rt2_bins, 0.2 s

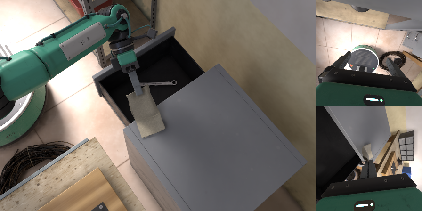R 495 -683 262, -16 -77 -62, -26 -57 78, 3. L 500 -27 385, 0 0 -100, 0 -100 0, 110. Camera 307 -957 1035, 25 25 -94, 80 -60 6

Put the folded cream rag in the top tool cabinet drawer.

0 128 137 143 139 119 103 254 128 128 128 128 128 128 0
